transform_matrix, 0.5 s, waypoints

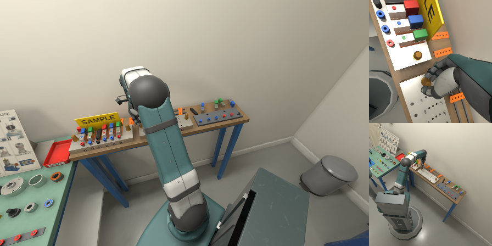R 518 -195 59, -60 6 -80, 80 -8 -60, 22, tips 15 30 124, 24 65 125, 6 68 125. Base. Head -53 44. Camera -10 107 600, 43 -57 -69, -80 -60 0
matrix: 0.103 0.796 -0.596 0.518 0.995 -0.083 0.061 -0.195 -0.001 -0.599 -0.800 0.059; gripper: 0.022; thumb: 0.015 0.030 0.124; index: 0.024 0.065 0.125; middle: 0.006 0.068 0.125
base: 0.000 0.000 0.000
head: -0.924 0.768

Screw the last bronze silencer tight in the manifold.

matrix: 0.904 0.341 -0.258 0.516 0.428 -0.719 0.548 -0.197 0.001 -0.606 -0.796 0.059; gripper: 0.008; thumb: 0.017 0.040 0.121; index: 0.023 0.061 0.124; middle: 0.006 0.063 0.124
